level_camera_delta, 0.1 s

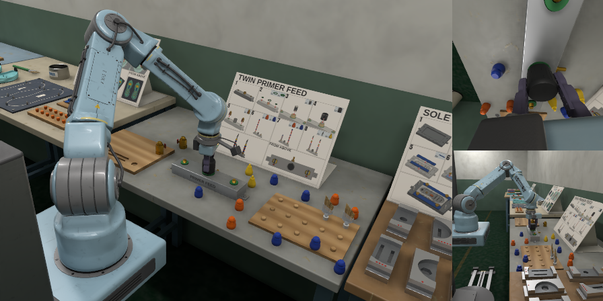R -18 594 994, -1 100 0, 24 0 97, 39. Base. Camera 662, 3 47 88, 100 -7 0

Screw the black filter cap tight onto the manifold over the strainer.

R501500503500508500490
